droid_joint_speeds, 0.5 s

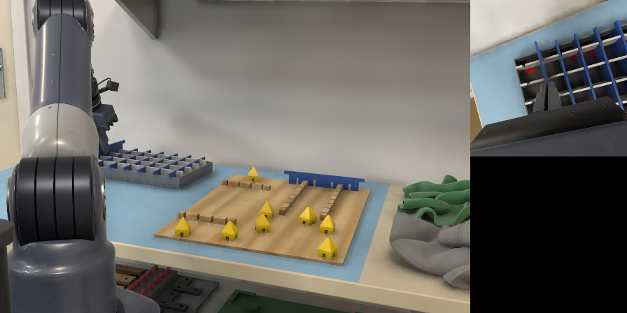R joints -32 57 46 -17 58 43, 671 317 853, 42 -4 -91, -7 -100 1, 3. Torso joints 382. Base. Camera -534 -448 1171, 92 31 -23, 33 -94 2

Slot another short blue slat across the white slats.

[0.00, 0.01, 0.00, 0.00, -0.01, 0.00, 1.00, 0.000, 0.000, 0.000, 0.000]
